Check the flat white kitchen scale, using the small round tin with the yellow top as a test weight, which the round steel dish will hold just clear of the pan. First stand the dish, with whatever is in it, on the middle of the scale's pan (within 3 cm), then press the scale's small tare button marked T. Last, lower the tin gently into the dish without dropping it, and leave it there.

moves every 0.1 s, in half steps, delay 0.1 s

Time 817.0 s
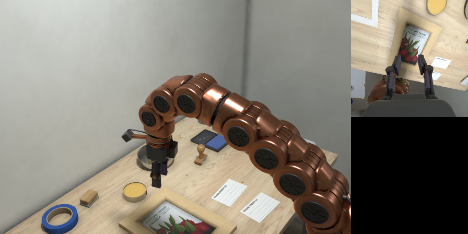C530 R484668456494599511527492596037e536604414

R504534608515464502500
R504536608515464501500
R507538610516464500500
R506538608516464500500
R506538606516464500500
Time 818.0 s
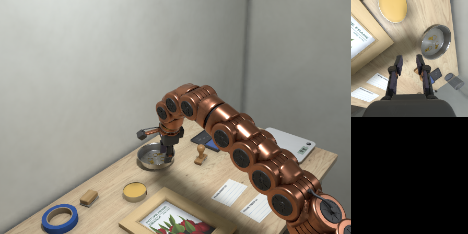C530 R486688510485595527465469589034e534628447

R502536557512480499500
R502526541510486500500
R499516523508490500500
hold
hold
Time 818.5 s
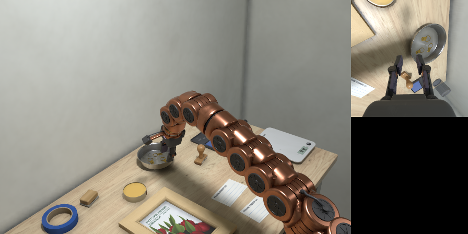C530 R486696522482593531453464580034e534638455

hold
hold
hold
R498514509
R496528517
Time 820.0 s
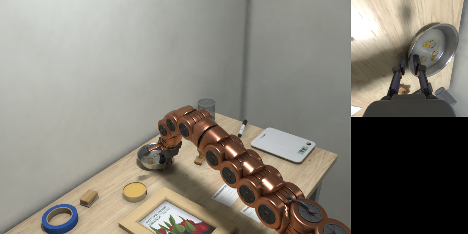C530 R483712529482593532453463580019e530654462

hold
hold
hold
hold
hold
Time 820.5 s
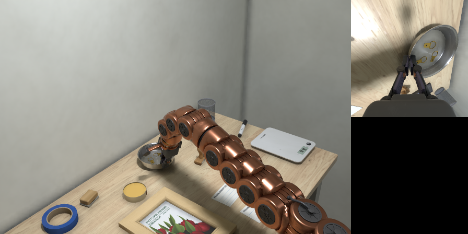C530 R483712529482593531452464580003e530654462

hold
hold
R502496500
R502482500
R501464498
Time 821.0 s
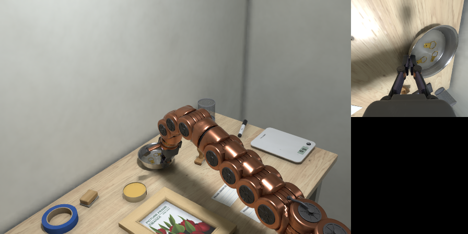C530 R483712529482593531452464580003e530654462

R504442491
R510428481
R514424474
R514434474
R509454479
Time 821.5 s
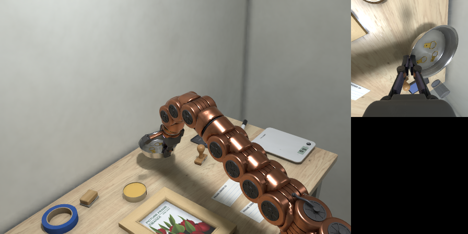C530 R486696525482593531453464580003e532645460

R505466488
R503486495
hold
R500498500502500501500
hold
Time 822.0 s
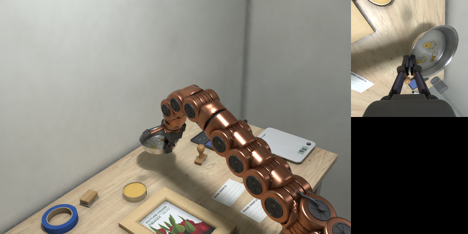C530 R487691523482593531452464580003e534639457

hold
R515492502
R535482508502498501500
R564474515502496501500
R583468519500494502500
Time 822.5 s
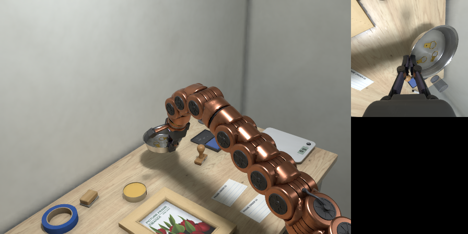C530 R492689524481593532452463579003e537636457

R598476523500494500500
R605480523500494500500
R605490523500494500500
R606492527502494500500
R607496525502494500500
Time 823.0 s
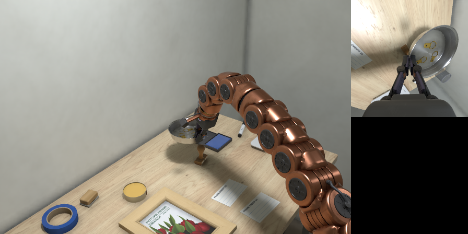C530 R518685531479593530447463577003e557624459

R607498523500494500500
R607498525500494500500
R605498525502494500500
R607498525502494500500
R607496523502494500500
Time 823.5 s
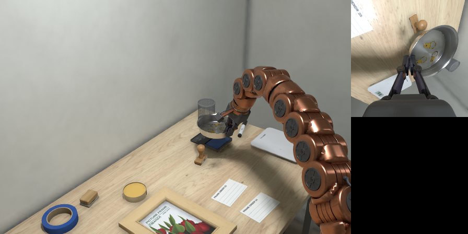C530 R546685538477593529443463573003e576621463

R607498525502496500500
R605498525500494500500
R605500525502494500500
R603502526502494500500
R600510523502494500500
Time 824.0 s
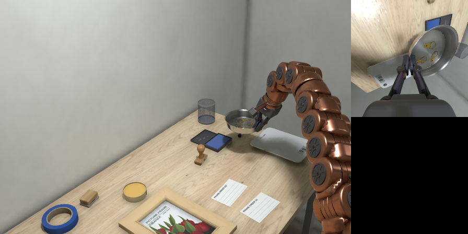C530 R575685545476593527438464570003e594624468

R599518527502496500500
R592524523502494501500
R586530524502494501500
R577536518502496500500e547538525
R564532515502496500500e546526518
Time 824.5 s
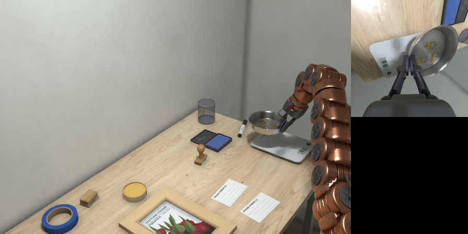C530 R599691552474593526434464566003e607635476

R546526511e536520514
R532518506
R513506503
hold
hold
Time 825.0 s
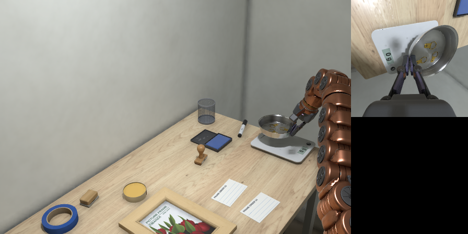C530 R608697554474593525433464565003e615641480

hold
R506510499
R512522499
R516534498
R518536498
R512530499502500501500
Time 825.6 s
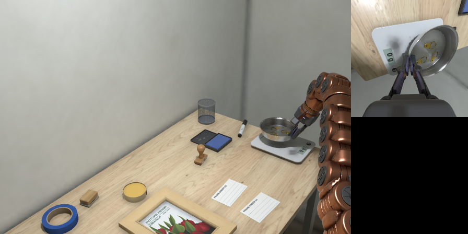C530 R610701554474593525433464565003e616642480

R504522499
R500514498
R500508500
hold
R500500500
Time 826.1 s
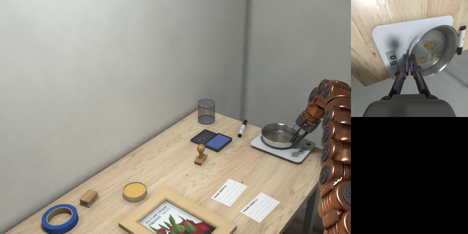C530 R612708554474593526433463565003e618643480

hold
hold
R500500500500500500523
hold
hold
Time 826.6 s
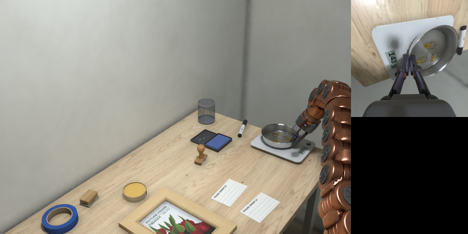C530 R612708554474593526433463565003e618643480

hold
hold
hold
R503492497
R507476494
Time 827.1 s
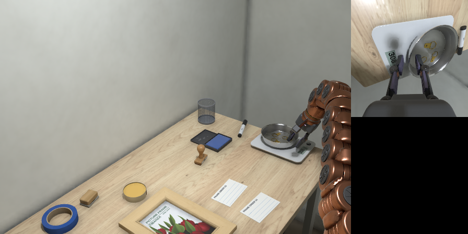C530 R612708554474593526433463565029e618643479

R513464493498504500500
R519462493496514499500
R522470499496524499471
R520484505496530499500
R521500511495534497500
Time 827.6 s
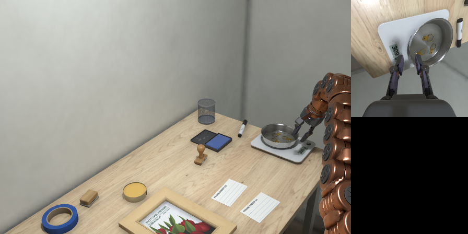C530 R616700553477593527440464572029e619640478

R520504514497536497500
R517502512498536499500
R517504512498536499500
R520508514500536498500
R520508514500536498500
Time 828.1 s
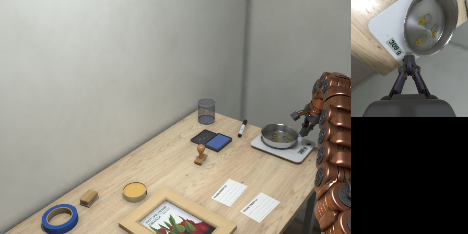C530 R621700556487595530465468588000e615643480

R520504514502536500500
R519506512502536500500
R519504510502534500500
R515504513501532498500e491504506
R513504511503528497500e491496504
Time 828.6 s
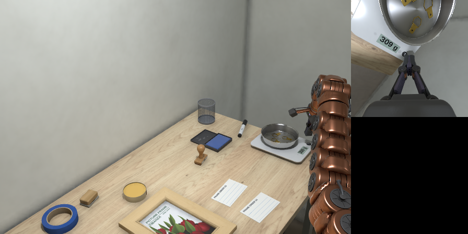C530 R627702559498594533496467594000e612649483

R510502508504520499500e492504502
R507500504502512500500e497506503
hold
hold
R502518501
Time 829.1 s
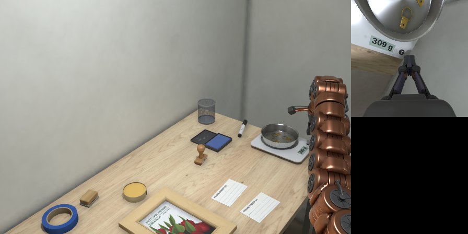C530 R629702561504594534511466593000e611650483

R502534501
R502544500
R499542496
R500534498
R502520500
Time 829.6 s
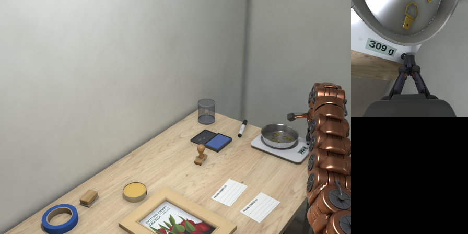C530 R629711561504594534510466594000e611652483

R500510498
hold
hold
hold
R500486500
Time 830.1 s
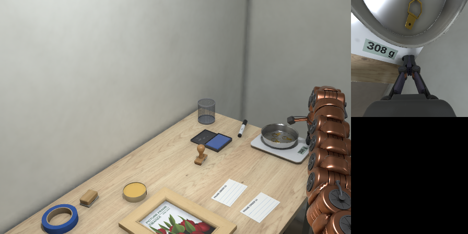C530 R629713561504594534511466593000e611652482

R498464500
R491438498500500502500
R482422492500502502500e489474499
R459420483499504504500e475468490
R432434474498506507500e456462482
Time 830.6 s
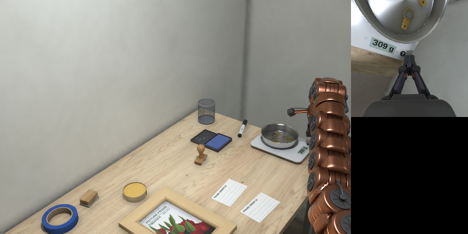C530 R628701560504594535511465593000e610648482

R414450468498508509500
R404468462499508511540
R399486459499510511540
R397494458496510509540e432482459
R398498461496508509540e431496463
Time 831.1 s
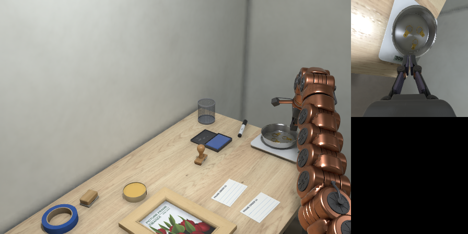C530 R606690551498594534521467592006e596637472

R398496461498508509540e431496463
R397498460498508509540
R395502460496508507540
R398502461496508507540
R398502461498510509540
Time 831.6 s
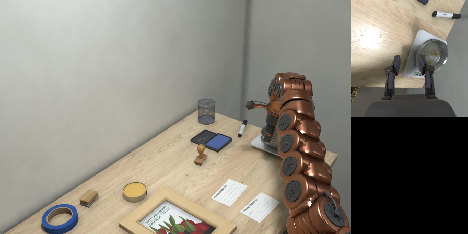C530 R579690540493594532530471591050e578637462

R399500459498510509537e447492460
R399500459496508509500e473468459
R399498459496508509500e489456466
R398498461498508509500e502454473
R397496460499508511500e505458480
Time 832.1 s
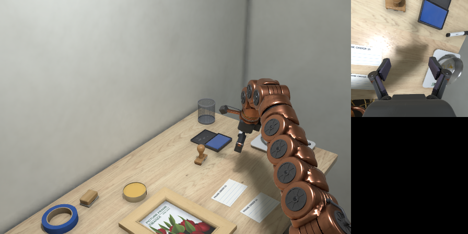C530 R552690529488594531540476589094e567633451

R400494461499508511500e489472480
R400496461497508511500e464490480
R399498459497506511500e451500477
R402500461497508511500
R400500461497508511500
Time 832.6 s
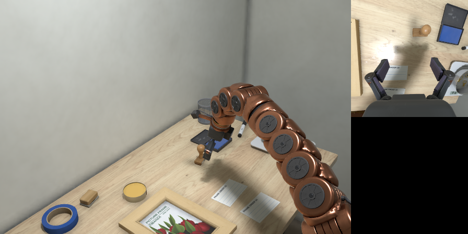C530 R524690518483594530548482586096e560628445

R398500461496508509500
R397502460498508509500
R397502460498508509500
R402502462499508511500
R405510464498508509500e432526476
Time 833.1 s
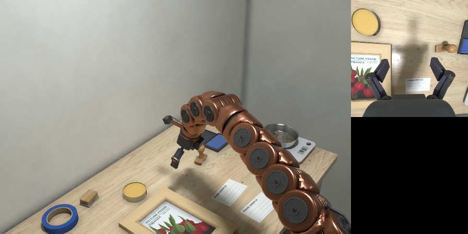C530 R498690506477593528556489582096e542630438

R406516463496506509500e437532477
R409526465496506509500
R418532469498508509500
R427534473498508509500
R438534476498506509500
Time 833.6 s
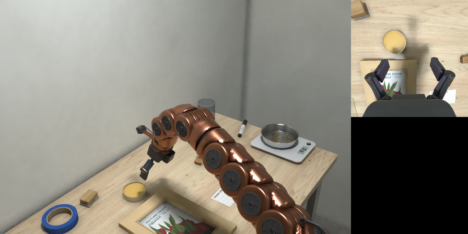C530 R473695497472592527563496578096e526639432

R457526484
R473518490499502504500
R489510497
hold
hold
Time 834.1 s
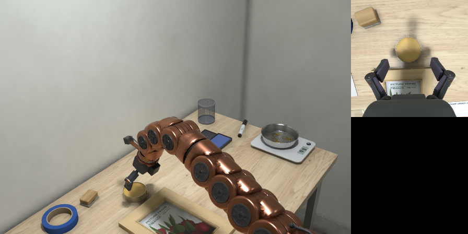C530 R463702492469591527565500576096e520644430

hold
R493514504
R488530509
R483544515
R481546515
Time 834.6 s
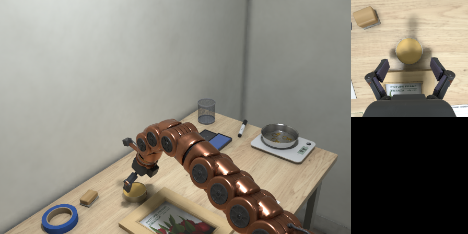C530 R461705493470592526565500576096e518646431

R481546515
R486540512
R490530511
R491522506
R495512503
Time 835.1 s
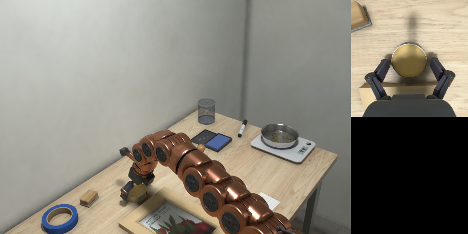C530 R457716497470592526565500576096e515655434

R498504500
hold
R500500500500500500474
R500500500
hold
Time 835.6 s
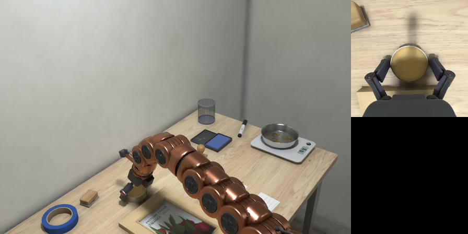C530 R457718497469591526565500576095e514656435

hold
hold
hold
hold
hold
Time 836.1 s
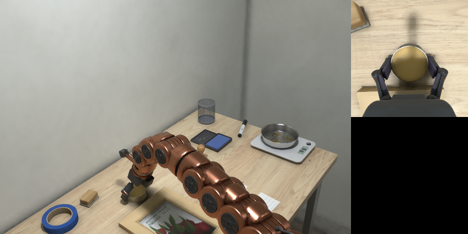C530 R457718497469591526565500576081e514656435

R500492500
R500480500
R501460498
R505444495e502478493
R510436491e504476491
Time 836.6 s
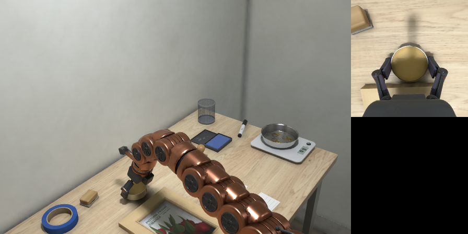C530 R457713497469591527565500576081e514654435

R512442489e506472490
R510450491
R509464494
R505480497
hold
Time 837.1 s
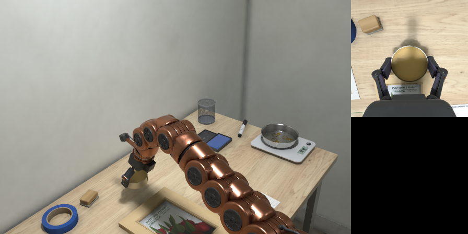C530 R459700495469591527565500576081e516647432

hold
hold
hold
R514488507
R533478517500504500500
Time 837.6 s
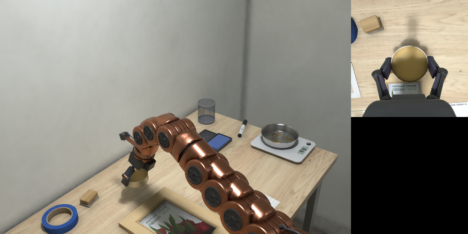C530 R460699495469591526565500576081e516647432

R559468529500506500500
R577466537500508498500
R594468545500510498500e546482519
R598476548500512498500e547488521
R601488549498512499500e551494524
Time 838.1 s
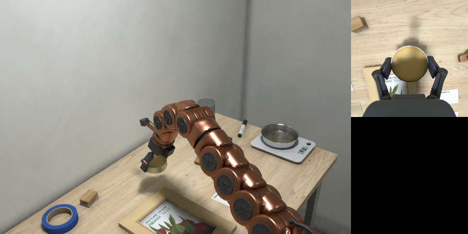C530 R478691504471591529570500571081e525641436

R603496551498510499500
R605502550500510498500
R603500549500510500500
R603498549500510500500
R603496551500510498500
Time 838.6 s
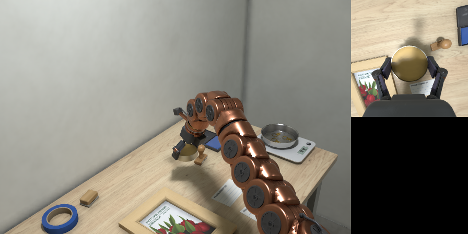C530 R505690518474592530577501564081e540640443

R603498551500510498500
R603500551500512500500
R603500551500512500500
R603500551500510500500
R601500549502510500500
